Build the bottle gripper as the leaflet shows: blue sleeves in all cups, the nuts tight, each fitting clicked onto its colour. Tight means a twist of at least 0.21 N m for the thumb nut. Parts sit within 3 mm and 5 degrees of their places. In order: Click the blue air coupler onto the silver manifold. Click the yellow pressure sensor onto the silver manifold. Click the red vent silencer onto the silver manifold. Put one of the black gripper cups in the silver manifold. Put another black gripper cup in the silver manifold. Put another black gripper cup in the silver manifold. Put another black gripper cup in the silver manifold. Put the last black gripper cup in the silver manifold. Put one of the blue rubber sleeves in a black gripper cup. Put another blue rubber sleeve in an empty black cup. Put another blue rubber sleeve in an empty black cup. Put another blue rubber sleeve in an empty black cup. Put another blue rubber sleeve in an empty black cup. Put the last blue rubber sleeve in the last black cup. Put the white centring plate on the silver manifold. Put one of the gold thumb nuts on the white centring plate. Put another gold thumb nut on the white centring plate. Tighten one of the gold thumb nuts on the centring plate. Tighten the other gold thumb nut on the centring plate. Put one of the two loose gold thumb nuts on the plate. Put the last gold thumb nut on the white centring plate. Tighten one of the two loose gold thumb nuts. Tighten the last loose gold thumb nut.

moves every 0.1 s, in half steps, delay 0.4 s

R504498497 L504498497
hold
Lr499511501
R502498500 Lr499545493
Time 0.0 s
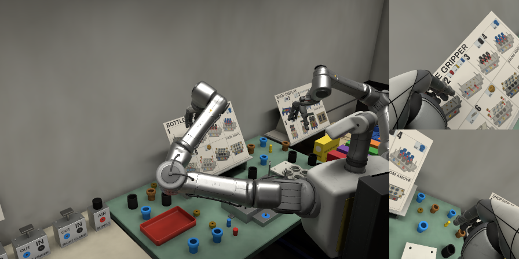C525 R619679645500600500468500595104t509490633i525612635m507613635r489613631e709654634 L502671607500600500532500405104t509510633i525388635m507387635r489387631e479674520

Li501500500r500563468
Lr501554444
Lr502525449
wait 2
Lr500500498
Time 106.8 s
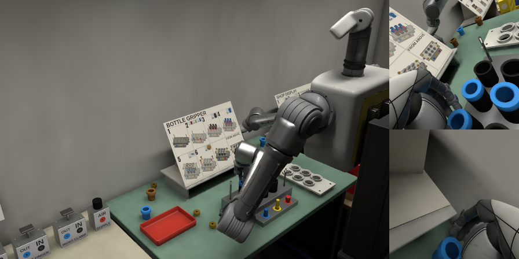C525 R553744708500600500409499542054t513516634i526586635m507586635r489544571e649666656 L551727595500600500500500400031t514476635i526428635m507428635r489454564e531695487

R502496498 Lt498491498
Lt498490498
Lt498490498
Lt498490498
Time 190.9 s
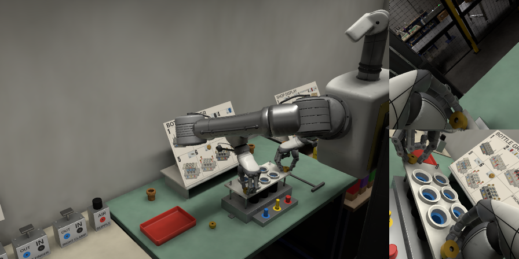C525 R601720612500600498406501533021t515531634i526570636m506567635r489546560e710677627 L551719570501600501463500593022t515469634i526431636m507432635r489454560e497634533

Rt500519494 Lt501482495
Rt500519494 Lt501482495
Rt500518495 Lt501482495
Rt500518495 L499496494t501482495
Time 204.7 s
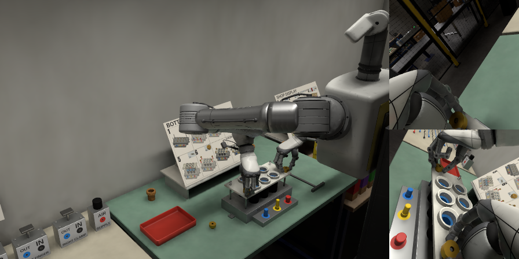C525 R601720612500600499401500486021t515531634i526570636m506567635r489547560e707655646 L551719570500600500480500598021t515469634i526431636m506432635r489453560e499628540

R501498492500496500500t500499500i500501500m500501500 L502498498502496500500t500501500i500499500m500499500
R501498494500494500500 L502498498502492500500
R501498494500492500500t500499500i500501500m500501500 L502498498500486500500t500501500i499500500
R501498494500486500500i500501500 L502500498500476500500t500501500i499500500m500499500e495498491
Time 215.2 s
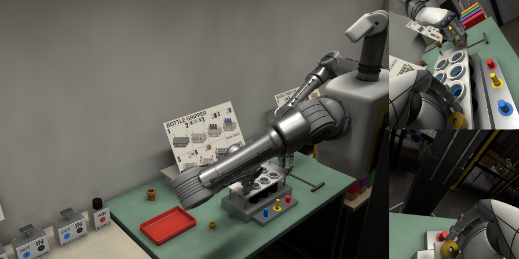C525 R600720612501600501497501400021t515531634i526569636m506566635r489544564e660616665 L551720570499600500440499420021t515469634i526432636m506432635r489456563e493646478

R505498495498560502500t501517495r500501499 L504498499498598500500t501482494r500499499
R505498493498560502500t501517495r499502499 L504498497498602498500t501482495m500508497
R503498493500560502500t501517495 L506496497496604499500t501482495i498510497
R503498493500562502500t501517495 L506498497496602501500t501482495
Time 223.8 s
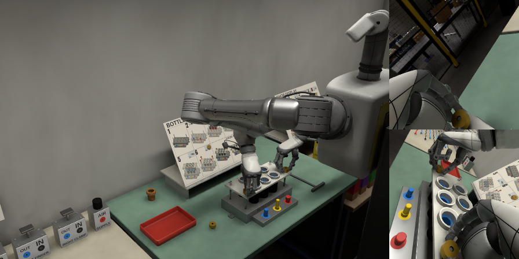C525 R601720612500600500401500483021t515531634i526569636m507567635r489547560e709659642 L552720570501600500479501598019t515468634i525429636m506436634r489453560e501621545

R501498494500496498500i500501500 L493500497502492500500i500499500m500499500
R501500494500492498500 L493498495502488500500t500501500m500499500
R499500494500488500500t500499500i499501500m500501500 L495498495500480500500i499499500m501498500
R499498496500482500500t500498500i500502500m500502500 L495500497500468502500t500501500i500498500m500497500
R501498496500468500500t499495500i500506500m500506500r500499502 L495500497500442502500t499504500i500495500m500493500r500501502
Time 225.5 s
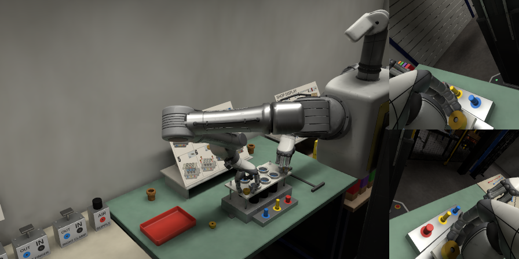C525 R601720612499600501459500409033t515526634i526575636m506576635r489544571e679628663 L551720570499600498406498467032t515474634i525425636m507425635r489456571e486624500

R502498500500438498500 L500498498504390501500
R500500500500436498500 L500498500504390501500
R500500500502436500500e428500492 L502498500502390502500
R500498498502438500500 L502500500503392504500
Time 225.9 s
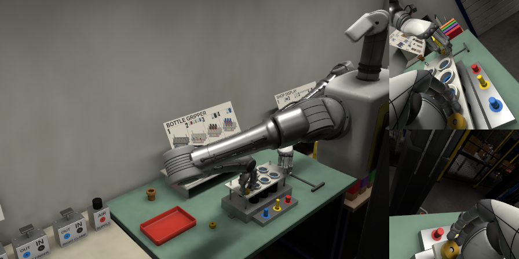C525 R601720612499600500500500400033t515526634i526575636m506576635r489544571e668628663 L551720569500600498451498413032t515474634i525425636m507425635r489456571e496652474

R500498498502444498500 L502498500503400504500
R502498500502454498500 L502498498501416504500
R502498500500472498500 L504500497498452502500
L504500497498482502500
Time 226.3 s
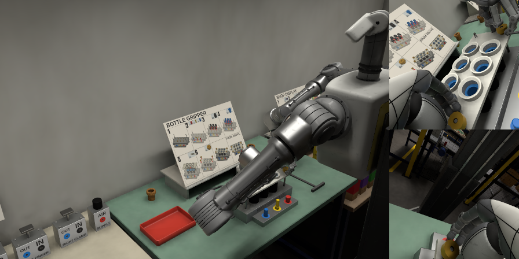C525 R601720612499600500545500411033t515526634i526575636m506576635r489544571e655628662 L551720570501600499528499404032t515474634i525425636m507425635r489456571e519680468

R500500498502498500500 L500498500500496502500e497500509
hold
L502498498
hold
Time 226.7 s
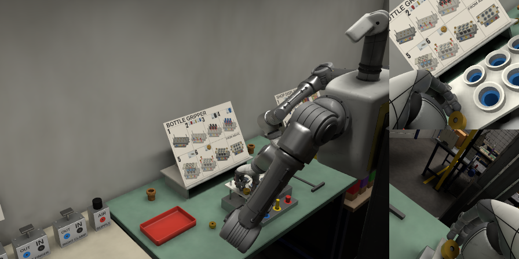C525 R601720612500600499567499426033t515526634i526575636m506576635r489544571e648628661 L552720569501600500569499428032t515474634i525425636m507425635r489456571e534692473

Rt500501500i500499500 Li500501500
Rt501504500i500496500m500496500 Lt500497500i500504500m500504500
R502498498500502500500t501508500i500492500m500492500 L500500500500502500500t501494500i500507500m500507500
Rt502510500i500494500m500490500 L500500500500504500500t502491500i500505500m500510500
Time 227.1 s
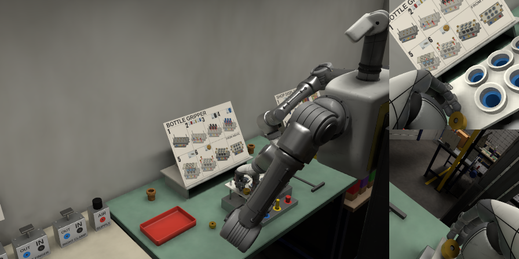C525 R600720612500600500568500426033t515526634i526575636m506576635r489544571e648628661 L551720569500600500570500429032t515474634i525425636m507425635r489456571e533692474

R502500498500502500500t501505500i499500500m500495500 L500500500500504500500t501491500i500506500m499500500
R502500498500504500500t500504499i499496499m500499499 L502500498500508500500t500496499i500502499m500501499
R502500498500506500500t501511497i499492498m500496498r500500498 L502500498500512500500t501490497i499505498m500504497r500500497
R502500500500512500500t501516495i499489497m500494497r500500497 L500500498500518500500t501485495i499508497m500509497
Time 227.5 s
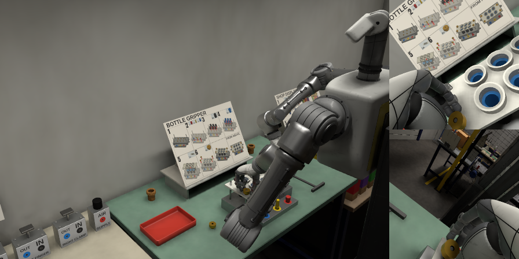C525 R601720612500600500567500426024t515530635i526571636m506570636r489544571e648628661 L551720570500600500569500428025t515470634i525430636m507429636r489456571e533692474

R502498500500518500500t501513496i499492498m500495498r500500497 L500498498500528500500t501487496i499507498m500507497r500500497
R504498497500530500500t501513496r500500497 L502498500500554500500t501486496i499508498r500500497e430442476
R504498499500546500500t501514496i498491498m500495498r500500497e542498508 L502498500502586500500t501485495m500507497r500500497
R502498500500558500500t501517495r500500497 L500498498502606500500t501485496r500500497
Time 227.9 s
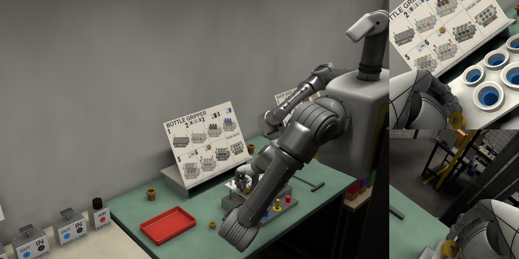C525 R600720612500600500564500423022t515531635i526571636m506569636r489544570e650629661 L551720570500600500564500423023t515469634i525430635m507430635r489456570e530689472

R502498500500562502500t502519494i498491497m500494497r500501497 L500498498502610498500t501484495i499505498r500499497
R504498499498564502500t502519494r500501497e564496507 L504498499500612498500t501485496i499507498r500499497
R504498497498564502500t502519495r500501497 L504496499499612496500t501484496m500506499r500499497
R504498497500560502500t502519494m500495498r500501497 L502496500499608496500t501484495i499506498m500506498r500499497
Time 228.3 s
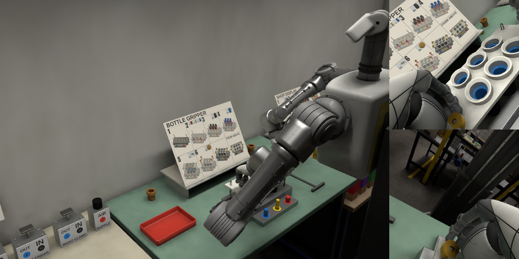C525 R601720612501600501542500409022t515531634i527570636m507568635r489544566e658629662 L551720570499600499521499402021t515469634i525432635m507431634r489456566e512672468

R504498497500556502500t502518495 L500496500501602496500t501484495
R502498498498554502500t502519495r500501498 L497496505499596496500t501484495i500502499r500499498
R502498498498552502500t502519494r500501499 L493496507500590498500t501484496i500503499r500499499
R502498498498552502500t502519494i498493498 L497494507498590500500t501485496i499505499
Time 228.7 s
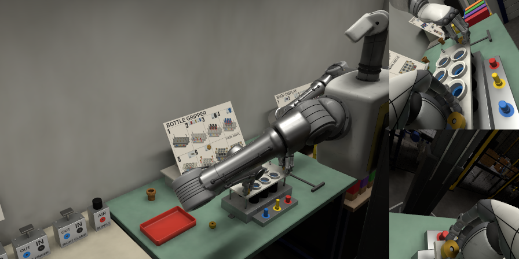C525 R601720612501600501497501400021t515531634i527569635m507568635r489545562e670628663 L552721569499600499443499418021t515470634i525433635m506430635r489455562e491643481

R505498495498556500500t502520494i498492498 L503494504498598500500t501486496i499507498
R505498495500560500500t502518495m500497499 L506494499498606498500t501487497i498511497
R505498493500562502500t502518494i498491497 L508494497498610498500t501487496m500505498
R505498491500562502500t502518495i498490497 L505496493498612500500t501486496e537510602
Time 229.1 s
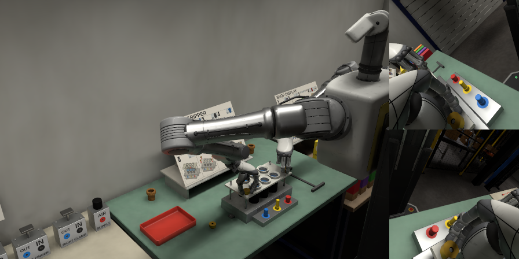C525 R600720612501600500459501409021t515531634i526569635m507566634r489546560e681629662 L551721569499600501404500473021t516468633i526431635m506430635r489454560e486618509

R505498491500562502500t502518495 L504496497498612502500t501485496m500503499
R503498491500564502500t502519495i498491498 L503498495499612504500t501484496m501502500e547500598
R501498494502560502500t502520494 L501498496498602502500t501484496m501501500
R499498496502554502500t502519495i498492498m499494498 L499498496498592502500t501484496e543496572
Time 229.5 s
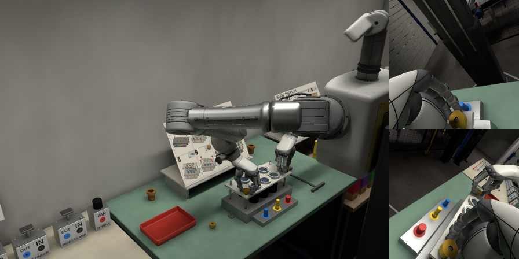C525 R600720613501600500425500434021t515531634i527569635m507567634r489547560e696639657 L551720570501600501412500548022t515470634i525431635m506433634r489454560e492620528

R497500496502536502500t502518494 L497498496498560502500t501484496
R497500496t502518494m499492497 L497498496500524502500t501484496i499512496
Rt502519494 L497500496500506502500t501485496
Lt501485496
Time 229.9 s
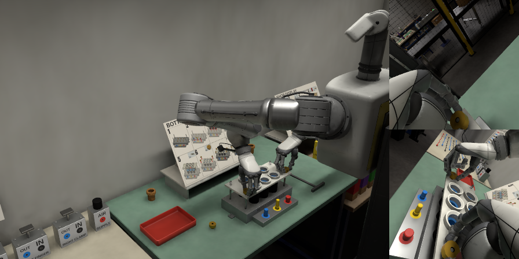C525 R601720612501600499404500472022t515531634i527569636m507570635r489547560e707655646 L552720570501600500471500596021t515469634i525430635m507434634r489454560e501620545

Rt502516496i498494498m500494498 Lt501487497i499510497
Rt501507498i499498499m500497499 L500500498500498500500t500494499i500504499m500501500
R500500498500498500500t500499500i500501500m500501500 L498500498500496500500t500501500i500499500m500499500
R500500498500496500500 L498500498500492500500
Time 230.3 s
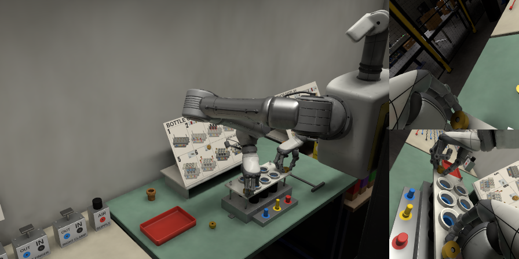C525 R601720612500600499402500482022t515531634i527568636m506569635r489547560e708657644 L552720570500600500490500599022t515470634i525430635m507433634r489454560e502619548

R500500498502492500500i500501500m500501500 L498500498500488500500t500501500m500499500
R500498498502486500500t500500499i500501500m500501500 L500500498500478500500t500501500i500499500m500499500
R500498498500476500500t500498500i500502500m500502500 L500500498502466500500t500502500i500498500m500498500
R500498498500456500500t499496500i500504500m500504500 L500500498502440500500t500503500i500496500m500496500e476502461
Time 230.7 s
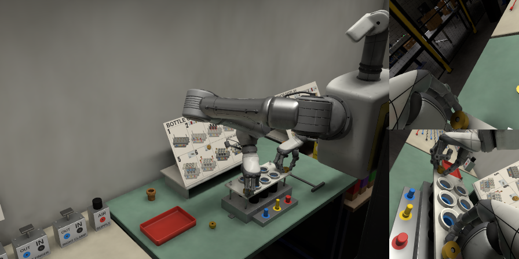C525 R601720612500600499402500481025t515529634i527569636m507570635r489547560e708657644 L551720570500600500488500599024t515471634i525429636m507432634r489454560e502619547

R497498496500434500500m500503500 L499498496500410500500t500502500i500498500
R498498498500422498500t500499500i499504500r500498504 L497498496500394500500m500497500r500501503e457502417
R498496498500420498500i499502500r500497507 L497498496502390498500m500498501r500501506
R500496498500420498500r500497507e387408545 L497498494502390498500m500498501r500501507e461496403
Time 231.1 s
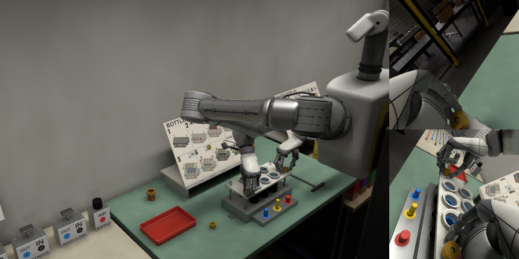C525 R601720612500600500406500467028t515528634i527571636m506572635r489547560e704649650 L552720570500600500467500594028t515472634i525427636m507430635r489454560e499620542

R500496498500420498500t500501500r500499506 L499498494502390498500r500501506
R499494496498424498500r500500504 L501498496502398500500r500501505
R501494496498430498500r500500503 L501498496502406500500r500502504
R501496496499434496500 L504498497502412498500e488530403
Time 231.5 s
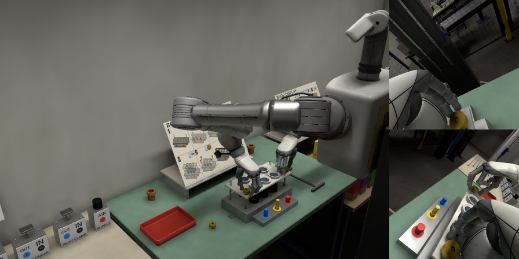C525 R601721612499600501438501421033t514526634i526575636m506575635r489544565e684629662 L551720570499600500410500544032t515474634i525425636m507426635r489455564e490619523

R500498498499434496500 L508498497504412497500
R499498496500434498500r500500501 L507498495504412499500
R499498494500430498500 L505498495504406499500
R501498496502426498500 L503498495504400501500
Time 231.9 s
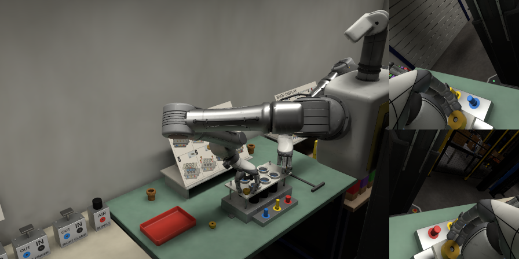C525 R601720612499600500488500401033t515526634i526575636m506575635r489543570e668624664 L550720570499600499404498472032t515474634i525425636m507426635r489456571e486620505

R500498498502422498500e419500486 L502498498504394501500
R502500498502420498500 L502498500505390503500
R502500500502418500500e420496480 L502500500503388504500
R502500500502418500500 L502500500503388504500
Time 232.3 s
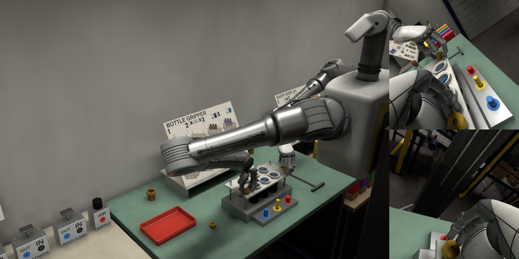C525 R600720612499600500537500407032t515526634i526575636m506575635r489543571e655626663 L551720569500600498442498418032t515474634i525425636m507426635r489457571e493646478

R502498498502424498500 L504498501503394504500
R502498498502430498500 L504498501501404504500
R502498498500452500500 L504498499499436504500
L506498499499472504500
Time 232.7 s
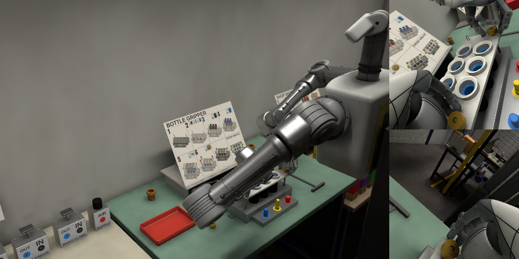C525 R600720612499600500583501444032t515526634i526575636m506575635r489543571e640625659 L551720569501600499519499402032t515474634i525425636m507426635r489457571e515676468

R502500500502496500500
hold
R502498498i500498500 Lt500499500i500501500m500501500
R504498497t501504500i500495500m500496500 L500498500t501496500i500505500m500505500
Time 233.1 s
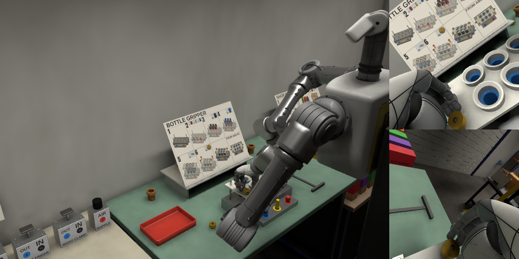C525 R600720612500600499598500483032t515526634i526575636m506575635r489543571e633625656 L551720569501600500569499428032t515474634i525425636m507426635r489457571e532691473

R508498499500502500500t501507500i500492500m500493500 L501498504500502500500t501492500i500508500m500508500
R508500499500504500500t502510500i499498500m500490500 L501498504500504500500t502490500i500510500e487492508
R504500499500504500500t500501499i499498499m500500499 L502498502500504500500t500499500i500506500m500501500
R502500500500508500500t501514496i499494498m500497498r500500498 L502498500500508500500t500496499i500502499m500502499
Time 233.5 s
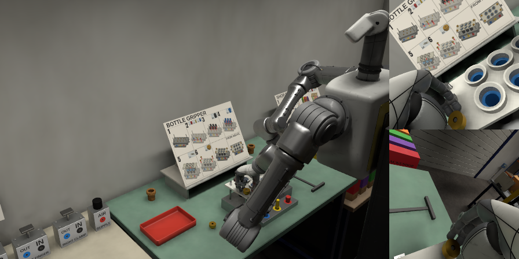C525 R600720612500600500599500483032t515526634i526574636m506575635r489543571e632625656 L551720569500600500570500429031t515474634i525426636m507426635r489457571e533692474

R502500500500512500500t502525491i498487496m500492495r500500497 L502500500500512500500t502483495i499506497m500508496r500499498
R502498500500518500500t502526491i498487496m500490496 L502498500500520500500t503472490i498512495m500513494r500500497
R504498499500528500500t503528489i498486495m499489495r500500497e515500506 L504498499500532500500t504467487i497515494m499515493r500500497
R504498497500554500500t502528489r500500497 L504498501502560500500t504468488r500500497
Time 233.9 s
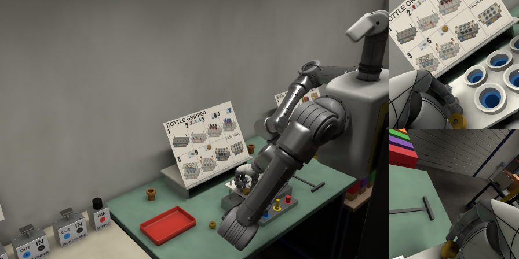C525 R601720612500600500598500480025t515530634i525571635m507570635r489543571e633625657 L551720570500600500568500427024t515472635i526433636m507431636r489457571e531690474

R504498497500584500500t502528490r500500497 L504498501502590500500t503468488r500500497e397400473
R504498499498600500500t502528489m500493497r500501497e582502524 L504496501500608500500t503468488i498516495r500500497
R506498501498604500500t502529489m500495498r500501497 L502498500500614500500t503468488i499513496m501515494r500499497
R506498501500606500500t502529489m500496499r500501497 L506498499502616498500t503468488r500499497
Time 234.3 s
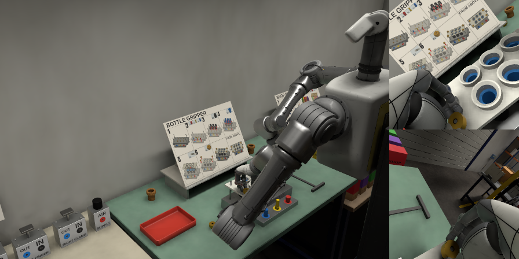C525 R601720611500600500593500463020t516532634i526569635m506567633r489543568e638625658 L551720570500600499552500415021t515469634i525433635m506432635r489457568e522683470

R510498501500606502500t502528489i497485495m500499500r500501497e603498515 L510496499501616496500t503468487i498516494m501512495r500499497
R512498498498600502500t502528489e597494510 L514496496499606496500t503468488r500499497
R514498498498592502500t502527490i497485496m500497498r500501498e588494505 L510496497499596496500t503467488
R516498496498586502500t502526490r500501499 L511494494497592496500t503468488m501509496r500499499
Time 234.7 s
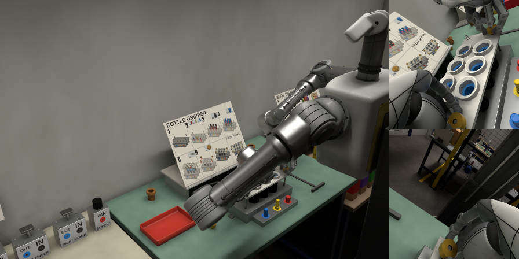C525 R600720611501600501546500411018t516532633i527570635m506563632r489544564e655626663 L551721570498600499477499403020t515469634i526432636m505435634r489456564e499656473

R517498493498584502500t502526490r500501499 L509494493498588500500t503468488r500498499e489374655
R517498489498580502500t502526490 L507496493496584501500t503468487i497517494e509430628
R512498486498580502500t502526490i497485495 L510494488496586501500t502469488i496519493m500507497e516478597
R510498484498582502500t502526490 L510494484496590499500t502470489i497521493m500505498e520504582
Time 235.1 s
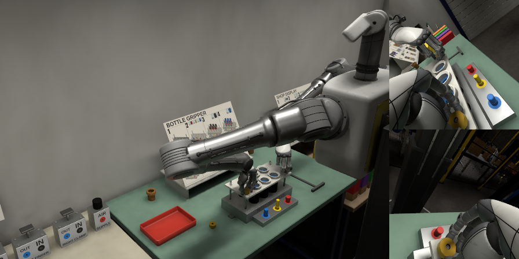C525 R598720612501600501477502403015t516534633i527570635m506560631r489545561e673624664 L551721570500600501417500445020t515470634i526433635m505435634r489455561e486625498

R506498485498566502500t502527490 L507494481496574499500t502470488m500502499
R504498485500536502500t503527490 L508494483496538499500t502470488i498522492m501500500
Rt503527490 Lt503471489i497518494m500504497
Rt502527490 L503498479496504501500t503470488
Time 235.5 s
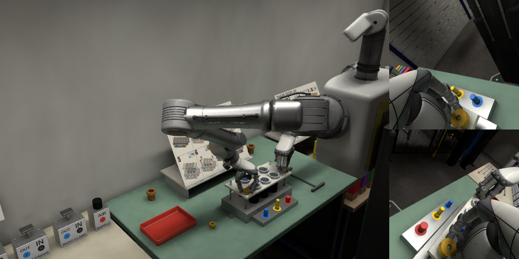C525 R600720613501600500427501432018t516533633i527570636m506563631r489546560e693636659 L551721572499600502400499504016t516468634i525430636m506441633r489453560e488616519

Rt503527490 Lt503470489m500505497
Rt503527489 Lt503471489
R504498483498512500500t503527489 Lt503470489i498518494
R504498483498530500500t502527490 Lt503470489
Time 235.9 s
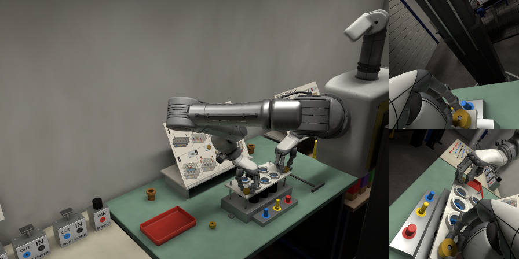C525 R600720613501600501414501449018t516532633i526570636m506562631r489546560e698641655 L552720572501600501404500528015t516468634i525431636m506442632r489453560e490617523

R502498484500546500500t502527490m500497499 Lt503471489
R501498482500554500500t503527490 Lt503471489
R500498484500544502500t503528490m500495498 Lt503471489i498517494
R498498486500524502500t503528489i497487495m500493497 Lt503471489
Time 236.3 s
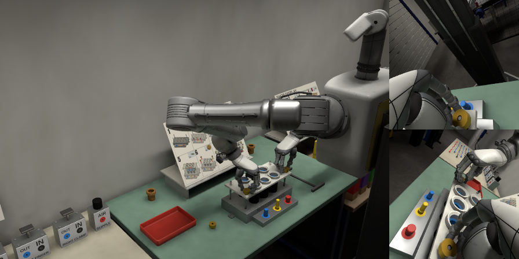C525 R600720613501600500411500454018t516532633i526570635m506562631r489546560e701645653 L552720572500600501404500529015t516468634i525431636m506442632r489453560e490617523

Rt503528490 Lt503471489
Rt503528489i497488496 Lt503471489
Rt503529489 Lt503472489
Rt503529489 L501498482498500500500t501485496i499509498m500502499
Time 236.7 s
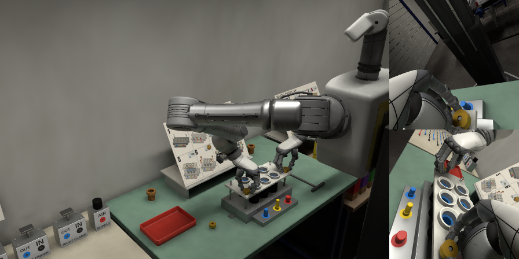C525 R601720613500600500401500484020t515531634i526569635m506565632r489546560e707656645 L552720572500600501404500529015t516468634i525431636m506442632r489453560e490617523

Rt503529489 L497498482498498500500t500499500i500500501m500499500
Rt503529489 L498498484t500501500i500499500
Rt503529489 L498498484498496500500m500499500
Rt503529489 L498498484498494500500t500500499i500500499m500499500
Rt503529489 L498498484498490500500t500501500i500499500m500498500
